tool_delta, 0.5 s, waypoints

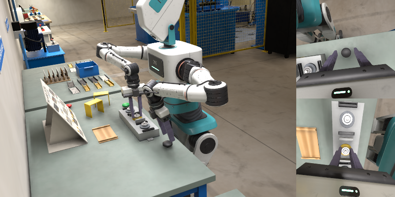R -117 688 1507, 0 100 0, 96 0 29, 32. L 40 695 1264, 24 97 10, 38 0 -93, 70. Base. Camera 1606, -3 37 93, 100 8 0

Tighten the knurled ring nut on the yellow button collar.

R500500500500500553490 L500500500 B500500500
